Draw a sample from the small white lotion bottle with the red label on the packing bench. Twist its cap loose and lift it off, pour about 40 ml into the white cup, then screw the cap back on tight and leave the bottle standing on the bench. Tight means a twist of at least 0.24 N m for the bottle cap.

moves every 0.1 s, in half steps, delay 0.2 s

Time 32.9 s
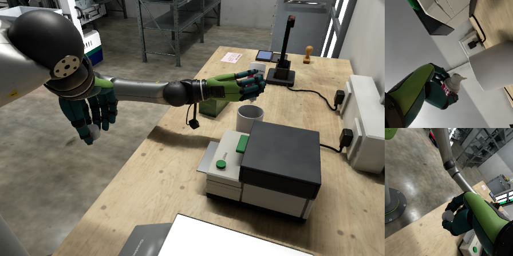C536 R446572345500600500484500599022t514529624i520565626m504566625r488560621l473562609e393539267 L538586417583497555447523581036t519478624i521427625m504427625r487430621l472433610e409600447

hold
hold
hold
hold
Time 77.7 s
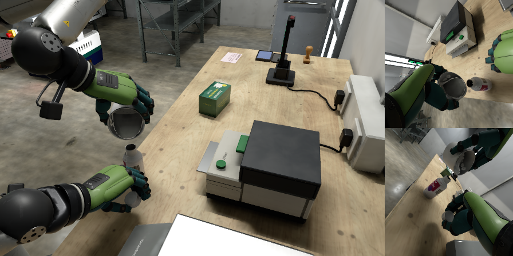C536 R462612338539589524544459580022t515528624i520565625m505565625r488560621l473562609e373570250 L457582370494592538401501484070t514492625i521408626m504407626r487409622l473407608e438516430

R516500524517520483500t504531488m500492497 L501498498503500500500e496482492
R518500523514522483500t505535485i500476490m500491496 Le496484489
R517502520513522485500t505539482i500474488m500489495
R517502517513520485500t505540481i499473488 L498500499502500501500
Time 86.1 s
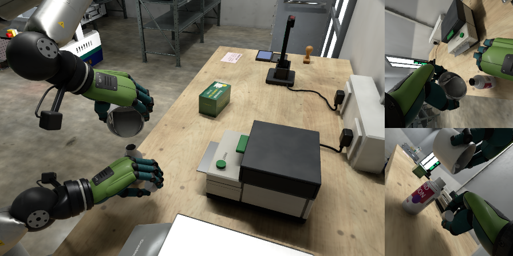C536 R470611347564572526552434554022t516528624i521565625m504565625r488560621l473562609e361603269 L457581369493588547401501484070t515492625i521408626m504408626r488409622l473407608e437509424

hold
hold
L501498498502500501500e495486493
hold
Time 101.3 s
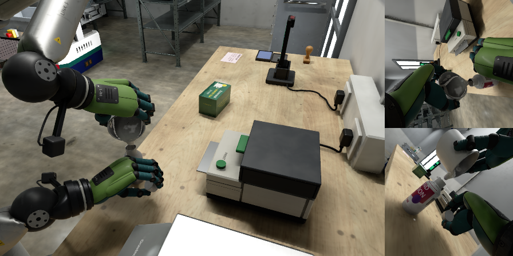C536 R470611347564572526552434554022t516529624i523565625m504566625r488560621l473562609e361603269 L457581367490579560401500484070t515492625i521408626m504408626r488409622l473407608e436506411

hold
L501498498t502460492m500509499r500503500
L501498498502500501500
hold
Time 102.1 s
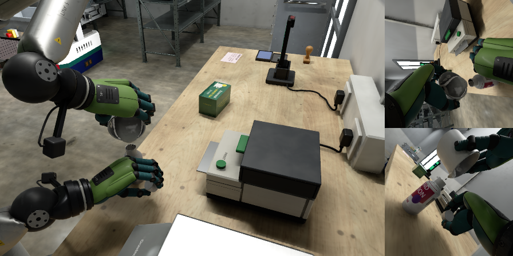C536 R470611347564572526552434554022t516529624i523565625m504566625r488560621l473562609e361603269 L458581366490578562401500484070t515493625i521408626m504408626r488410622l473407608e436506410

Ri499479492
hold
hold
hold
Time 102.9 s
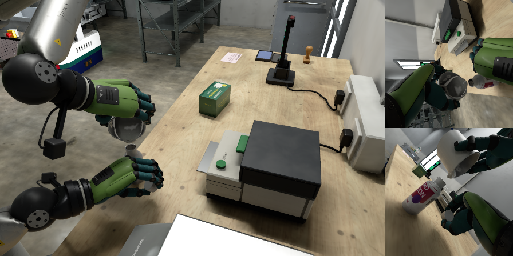C536 R470611347564572526552434554022t518528624i522565625m504565625r488560621l473562609e361603269 L458581366490578562401500484070t515493625i521408626m504408626r488410622l473407608e436506410

hold
hold
hold
hold
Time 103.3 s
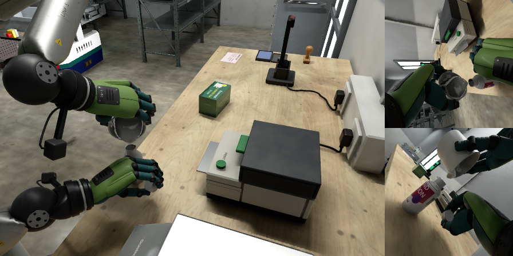C536 R470611347564572526552434554022t517528624i522565625m504565625r488560621l473562609e361603269 L458581366490578562401500484070t514492625i521408626m504408626r488409622l473407608e436507410

hold
Rt501528489
hold
hold
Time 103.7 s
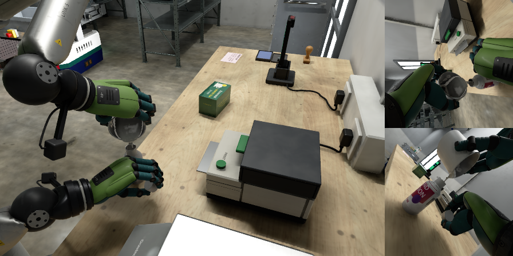C536 R470611347564572526552434554022t517528624i522565625m504565625r488560621l473562609e361603269 L458581366490578562401500484070t514492625i521408626m504408626r488409622l473407608e436507410

hold
hold
hold
hold
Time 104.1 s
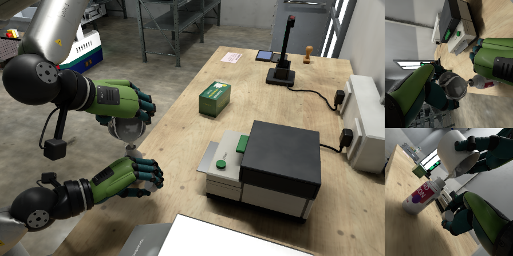C536 R470611347564572526552434554022t516528624i522565625m504565625r488560621l473562609e361603269 L458581366490578562401500484070t514492625i521408626m504408626r488409622l473407608e436507410

Lt503460492r500504500
hold
hold
Lr500502500
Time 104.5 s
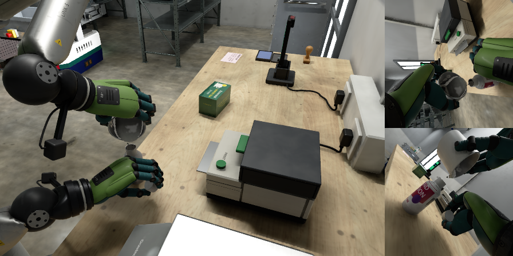C536 R470611347564572526552434554022t516528624i522565625m504565625r488560621l473562609e361603269 L458581366490578562401500484070t515492625i521408626m504408626r488409622l473407608e436507410

hold
hold
hold
hold
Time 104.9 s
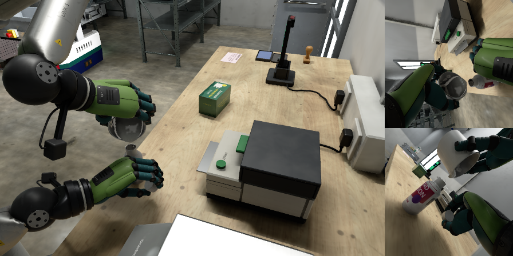C536 R470611347564572526552434554022t516528624i522565625m504565625r488560621l473562609e361603269 L458581366490578562401500484070t515492625i521408626m504408626r488409622l473407608e436507410

hold
hold
hold
hold
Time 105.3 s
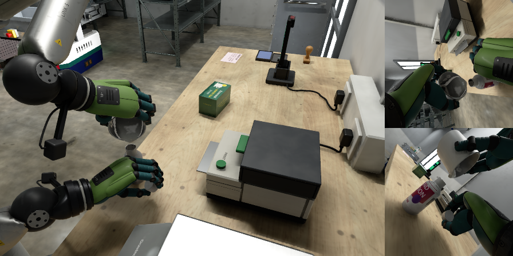C536 R470611347564572526552434554022t516528624i522565625m504565625r488560621l473562609e361603269 L458581366490578562401500484070t515492625i521408626m504408626r488409622l473407608e436507410

hold
hold
L499498502498500499500
L496498505491500498500e497492513
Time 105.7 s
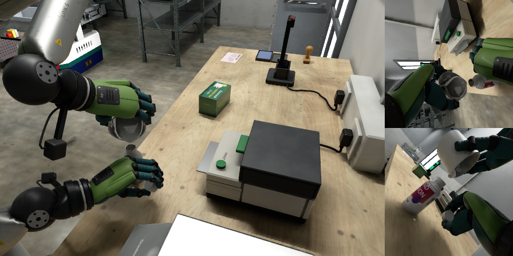C536 R470611347564572526552434554022t516528624i522565625m504565625r488560621l473562609e361603269 L458581366490578562401500484070t515492625i521408626m504408626r488409622l473407608e436507410

L496500507486500498500
L498502512483500496500
L499502510481500497500
L498500509481500497500
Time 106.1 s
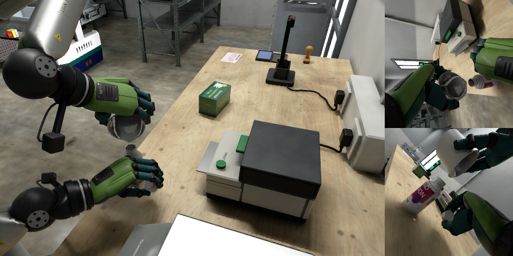C536 R470611347564572526552434554022t516528624i522565625m504565625r488560621l473562609e361603269 L457581367491582556401500484070t515492625i521408626m504408626r488409622l473407608e436505416

L499500507484500497500
L499500504488500498500
L499500502
hold
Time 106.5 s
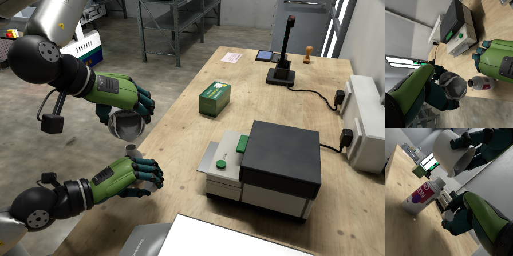C536 R470611347564572526552434554022t516528624i522565625m504565625r488560621l473562609e361603269 L457582369493589545401500484070t515492625i521408626m504408626r488409622l473407608e436506423

hold
hold
hold
hold
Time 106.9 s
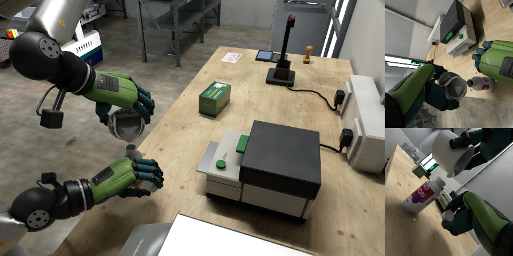C536 R470611347564572526552434554022t516528624i522565625m504565625r488560621l473562609e361603269 L457582369493590544401500484070t515492625i521408626m504408626r488409622l473407608e436506424

hold
hold
hold
hold
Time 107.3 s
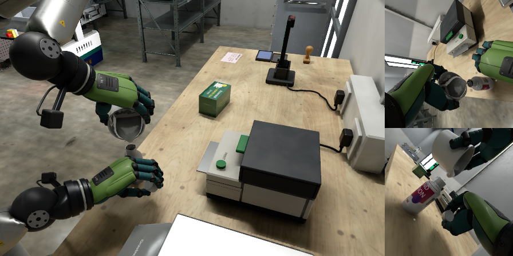C536 R470611347564572526552434554022t516528624i522565625m504565625r488560621l473562609e361603269 L457582369493590544401500484070t515492625i521408626m504408626r488409622l473407608e436506424

hold
hold
hold
hold
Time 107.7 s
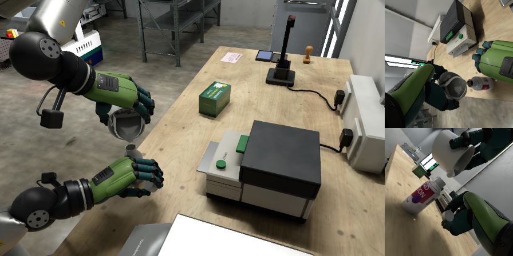C536 R470611347564572526552434554022t516528624i522565625m504565625r488560621l473562609e361603269 L457582369493590544401500484070t515492625i521408626m504408626r488409622l473407608e436506424

hold
hold
L500500500503500500500
L501498498506500499500
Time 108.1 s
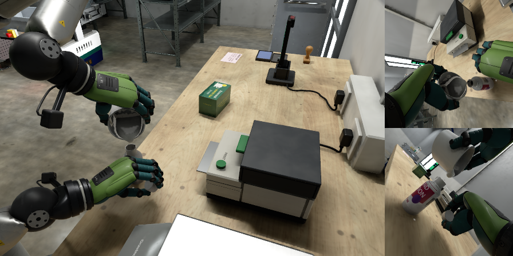C536 R470611347564572526552434554022t516528624i522565625m504565625r488560621l473562609e361603269 L457582369493590544401500484070t515492625i521408626m504408626r488409622l473407608e436506424

L501498496507500501500
L499498494509500502500
L499500494509500502500
L501500496509500502500
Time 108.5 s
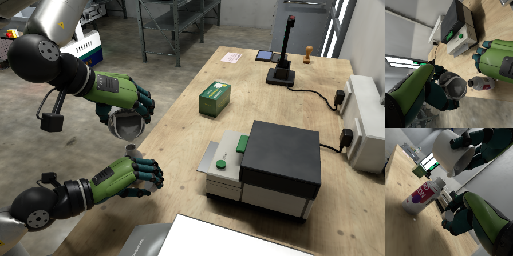C536 R470611347564572526552434554022t516528624i522565625m504565625r488560621l473562609e361603269 L457582368493588548401501484070t515492625i521408626m504408626r488409622l473407608e436506420

L501498496509500502500
L501498496509500502500
L501500496510500501500
L500500497507500501500
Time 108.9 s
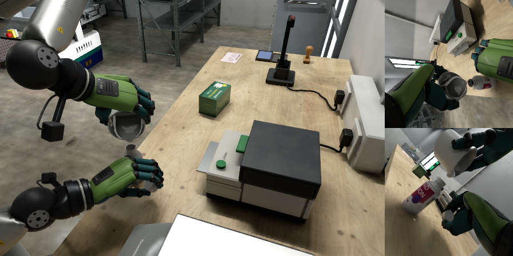C536 R470611347564572526552434554022t516528624i522565625m504565625r488560621l473562609e361603269 L457581368491584553401500484070t515492625i521408626m504408626r488409622l473407608e436506416

hold
hold
hold
L501498498503500500500
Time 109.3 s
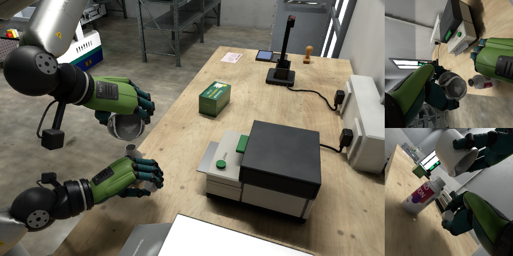C536 R470611347564572526552434554022t516528624i522565625m504565625r488560621l473562609e361603269 L457581367491582557401500484070t515492625i521408626m504408626r488409622l473407608e436506414

hold
L501500498504500501500
L500500500
L500500500503500500500
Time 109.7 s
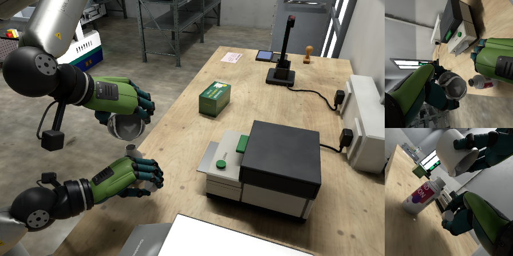C536 R470611347564572526552434554022t516528624i522565625m504565625r488560621l473562609e361603269 L457581367491581558401500484070t515492625i521408626m504408626r488409622l473407608e436506413

L500498500503500500500
hold
hold
hold
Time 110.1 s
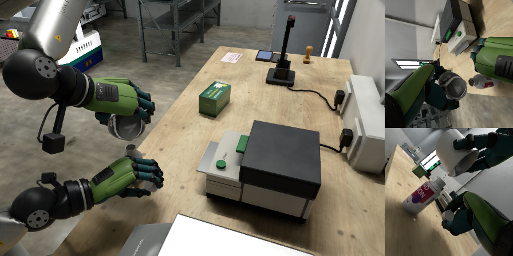C536 R470611347564572526552434554022t516528624i522565625m504565625r488560621l473562609e361603269 L458581367491580560401500484070t515492625i521408626m504408626r488409622l473407608e436506412

L500500497502500501500
hold
L501500498503500500500
L500500500503500500500
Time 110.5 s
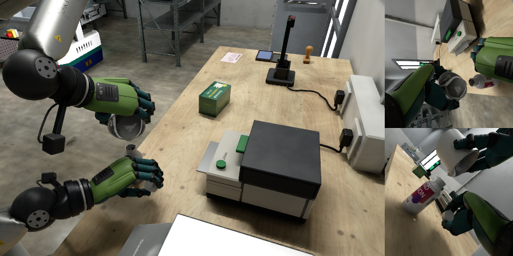C536 R470611347564572526552434554022t516528624i522565625m504565625r488560621l473562609e361603269 L457581367490579560401500484070t515492625i521408626m504408626r488409622l473407608e436506412

hold
L501500498503500500500
hold
hold
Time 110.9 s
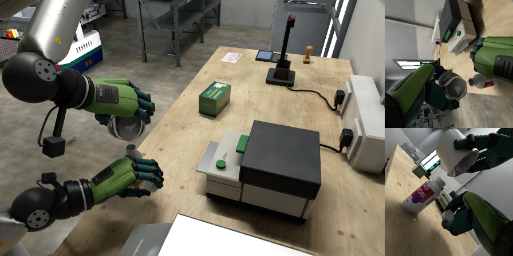C536 R470611347564572526552434554022t516528624i522565625m504565625r488560621l473562609e361603269 L457581367490578561401500484070t515492625i521408626m504408626r488409622l473407608e436506411

hold
Lt504460492r501503500
hold
hold
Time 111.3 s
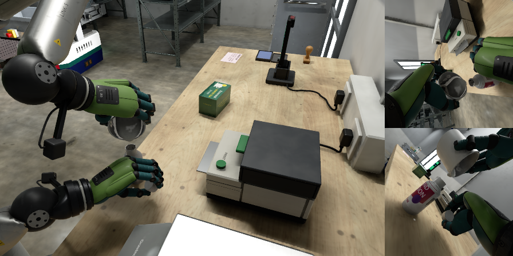C536 R470611347564572526552434554022t516528624i522565625m504565625r488560621l473562609e361603269 L458581367490578562401501484070t515492625i521408626m504408626r488409622l473407608e436506410

L501500498502500501500r500501500
L500500497
L498500499503500500500
hold
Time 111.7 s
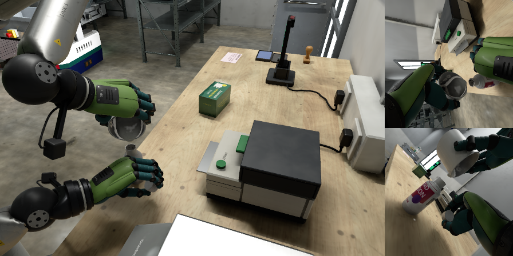C536 R470611347564572526552434554022t516528624i522565625m504565625r488560621l473562609e361603269 L458581367490577563401500484070t516492625i521408626m504408626r488409621l473407608e436507410

hold
hold
hold
hold
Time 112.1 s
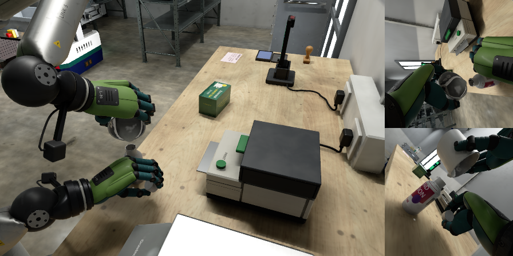C536 R470611347564572526552434554022t516528624i522565625m504565625r488560621l473562609e361603269 L458581367490577563401501484070t516492625i521408626m504408626r488409621l473407608e436507409

L498498499502500501500
hold
Lt501460492r501502500
hold
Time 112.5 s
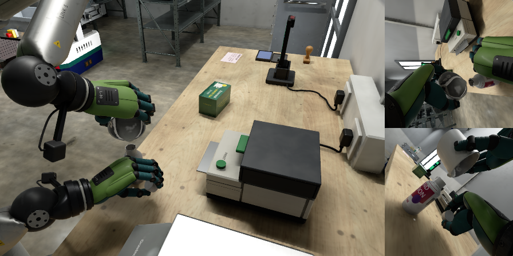C536 R470611347564572526552434554022t516528624i522565625m504565625r488560621l473562609e361603269 L457581366490576564401500484070t516492625i521408626m504408626r488409621l473407608e436506409

hold
L499502502496500499500
L499502504491500498500e497494516
L499504507487500497500
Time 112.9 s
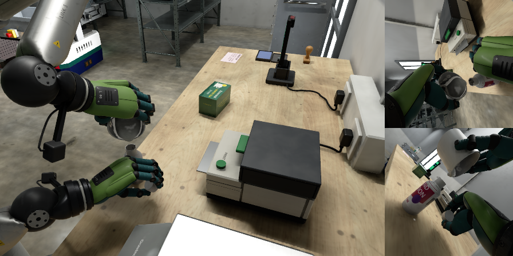C536 R470611347564572526552434554022t516528624i522565625m504565625r488560621l473562609e361603269 L457581366490577563401500484070t515492625i521408626m504408626r488409621l473407608e436507410

L499504507481500497500
L499508510481500497500
L499510510484500497500
L499510507486500498500
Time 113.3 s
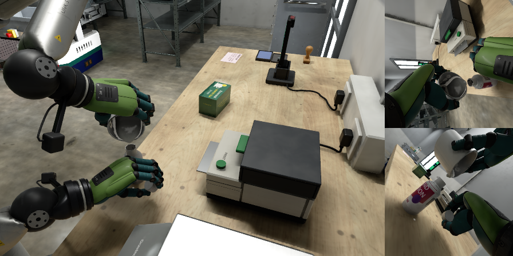C536 R470611347564572526552434554022t516528624i522565625m504565625r488560621l473562609e361603269 L457582368491584554401500484070t515492625i521408626m504408626r488409621l473407608e436506417

L498508506486500498500
L499508504488500498500
L499508504493500499500
L500506503
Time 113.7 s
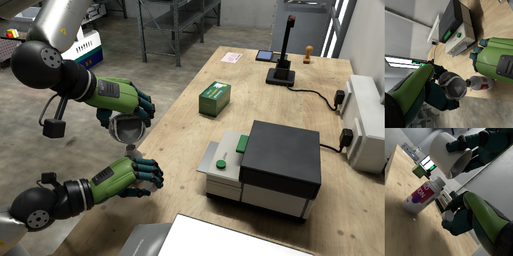C536 R470611347564572526552434554022t516528624i522565625m504565625r488560621l473562609e361603269 L457585369493589545401500484070t515492625i521408626m504408626r488409621l473407608e436508423

L502504501
hold
hold
L500500500498500499500
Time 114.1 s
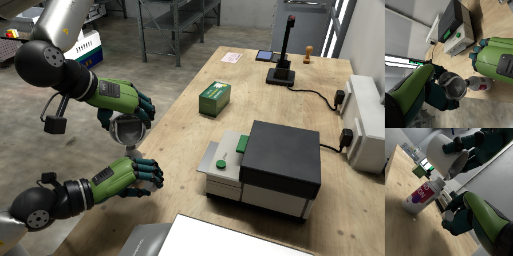C536 R470611347564572526552434554022t516528624i522565625m504565625r488560621l473562609e361603269 L457586369493590543401500484070t515492625i521408626m504408626r488409621l473407608e437508424

hold
hold
hold
hold
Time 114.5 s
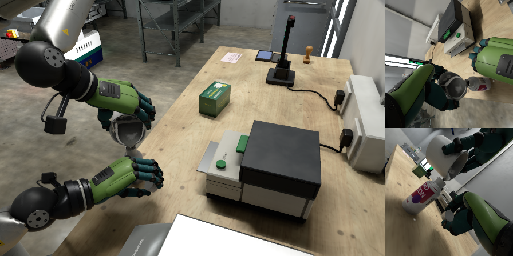C536 R470611347564572526552434554022t516528624i522565625m504565625r488560621l473562609e361603269 L457586369494591542401500484070t515492625i521408626m504408626r488409621l473407608e437508424

hold
hold
hold
hold
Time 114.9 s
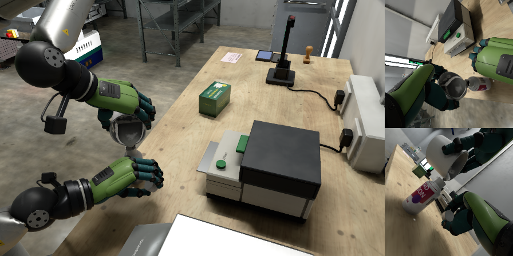C536 R470611347564572526552434554022t516528624i522565625m504565625r488560621l473562609e361603269 L457586369494591542401500484070t515492625i521408626m504408626r488409621l473407608e437508424

hold
Lt503460492r500503501
L500498500497500500500
L499498502493500499500
